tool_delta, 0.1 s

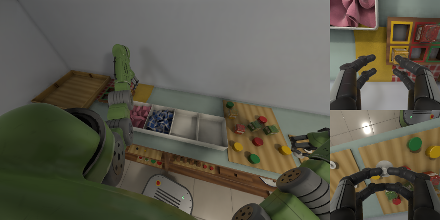R 628 528 162, 0 100 0, -90 0 43, 8, tips 18 -12 130, 18 12 130, -18 6 128, -18 -6 128. L -257 552 644, -4 100 3, -97 -4 23, 42, tips 18 29 146, 18 -29 147, -18 -28 147, -18 28 147. Base. Head 26 53. Camera 677, 0 80 60, 100 0 0

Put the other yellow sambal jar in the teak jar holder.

R499500501500500500492t500506497i500488492m500494497r500506497 L505437495501501499499t501501500i500501500m500499500r500502500 B500500500
